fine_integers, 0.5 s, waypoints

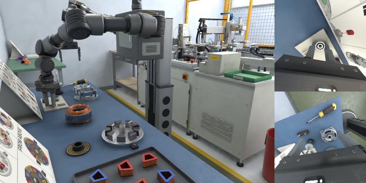R 440 -270 200, 0 0 -100, -100 0 0, 110. L 606 109 26, 0 0 -100, 77 -64 0, 31. Base. Camera 595 1175 390, -40 -87 -30, -91 42 -1
43982,-27040,19960,22174,-22211,33,11000,60577,10908,2588,-28430,-13312,-40,3050,0,0,0

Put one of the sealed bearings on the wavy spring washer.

43973,-27025,19963,22172,-22210,34,11000,56505,9073,7823,-28469,-13270,-27,35,5,0,3
